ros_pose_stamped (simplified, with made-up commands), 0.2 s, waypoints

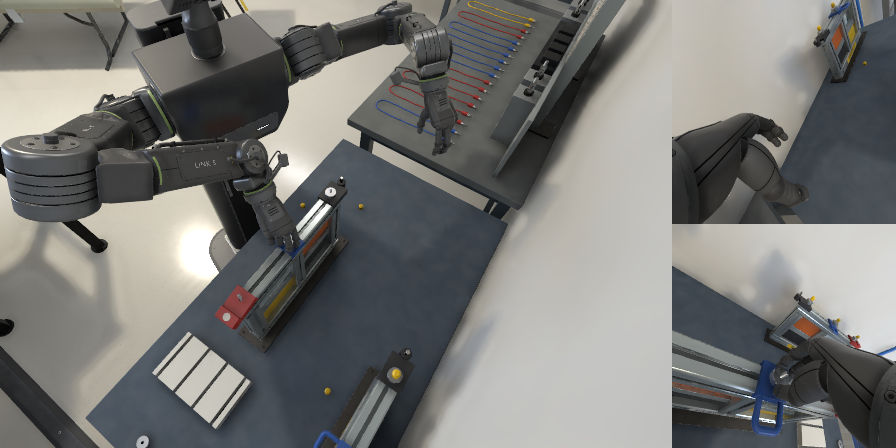R 387 -48 272, 0 0 -100, 100 0 0, 17, tips 10 34 104, 21 65 108, 1 61 109, -9 34 56, -18 33 50. L 396 356 342, 0 0 -100, -98 18 0, 62, tips 13 -2 104, 20 -76 105, 5 -77 105, -8 -33 56, -18 -33 50. Base. Camera 748 -193 965, -40 32 -86, 59 81 2
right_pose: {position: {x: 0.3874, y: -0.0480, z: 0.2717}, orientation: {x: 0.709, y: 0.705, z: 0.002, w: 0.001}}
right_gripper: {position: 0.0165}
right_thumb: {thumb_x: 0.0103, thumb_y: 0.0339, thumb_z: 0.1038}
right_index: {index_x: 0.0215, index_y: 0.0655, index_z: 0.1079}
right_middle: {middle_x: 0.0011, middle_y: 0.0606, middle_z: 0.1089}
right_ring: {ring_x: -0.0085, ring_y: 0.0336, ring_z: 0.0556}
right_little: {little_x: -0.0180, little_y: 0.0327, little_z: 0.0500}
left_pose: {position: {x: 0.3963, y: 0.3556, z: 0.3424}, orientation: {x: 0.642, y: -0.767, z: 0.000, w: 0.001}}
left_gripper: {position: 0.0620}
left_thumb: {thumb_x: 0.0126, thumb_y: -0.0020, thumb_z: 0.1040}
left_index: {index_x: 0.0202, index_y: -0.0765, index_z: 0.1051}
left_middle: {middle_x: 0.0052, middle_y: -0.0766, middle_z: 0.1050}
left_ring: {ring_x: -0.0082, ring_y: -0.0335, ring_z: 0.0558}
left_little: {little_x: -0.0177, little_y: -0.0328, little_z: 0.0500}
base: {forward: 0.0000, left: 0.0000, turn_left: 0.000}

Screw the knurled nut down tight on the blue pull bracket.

right_pose: {position: {x: 0.3857, y: -0.0458, z: 0.2712}, orientation: {x: 0.790, y: 0.614, z: 0.001, w: 0.001}}
right_gripper: {position: 0.0000}
right_thumb: {thumb_x: 0.0215, thumb_y: 0.0605, thumb_z: 0.0894}
right_index: {index_x: 0.0174, index_y: 0.0476, index_z: 0.1048}
right_middle: {middle_x: 0.0033, middle_y: 0.0420, middle_z: 0.1026}
right_ring: {ring_x: -0.0085, ring_y: 0.0336, ring_z: 0.0557}
right_little: {little_x: -0.0178, little_y: 0.0328, little_z: 0.0501}
left_pose: {position: {x: 0.3958, y: 0.3553, z: 0.3426}, orientation: {x: 0.642, y: -0.767, z: 0.000, w: 0.001}}
left_thumb: {thumb_x: 0.0125, thumb_y: -0.0022, thumb_z: 0.1040}
left_middle: {middle_x: 0.0052, middle_y: -0.0767, middle_z: 0.1050}
left_ring: {ring_x: -0.0083, ring_y: -0.0334, ring_z: 0.0558}
left_little: {little_x: -0.0175, little_y: -0.0328, little_z: 0.0499}
base: {forward: 0.0000, left: 0.0002, turn_left: 0.000}
